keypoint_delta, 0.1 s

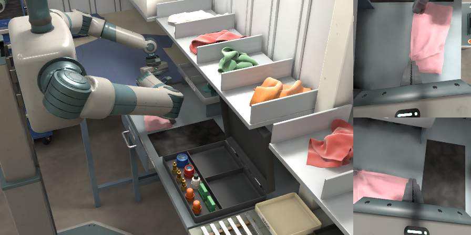R -45 1174 1629, 40 90 16, 36 1 -93, 1. L -106 1171 1820, 16 95 -27, -86 0 -51, 2. Base. Camera 1191, -1 58 82, 100 2 0

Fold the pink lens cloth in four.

R500503500501502493498501501 L500499500503500502495500498 B500500500
